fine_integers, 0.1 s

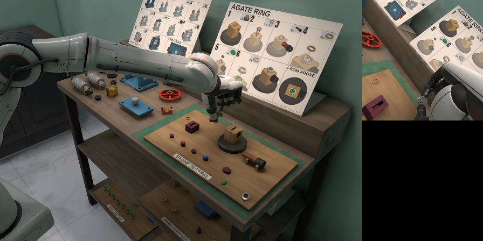R 687 -408 81, 20 -10 -97, 98 10 19, 6, tips 25 47 154, 26 84 156, 9 64 89, -14 60 80, -31 59 72. Camera -127 -764 641, 70 44 -55, 53 -85 0
68677,-40753,8120,19709,21582,992,622,2470,4672,15431,2559,8446,15610,915,6401,8909,-1397,6014,7969,-3108,5932,7186

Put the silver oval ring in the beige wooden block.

67974,-41826,8742,21509,20799,1999,0,2524,5131,15250,2627,8061,15435,916,6349,8934,-1436,5967,8009,-3038,5896,7211
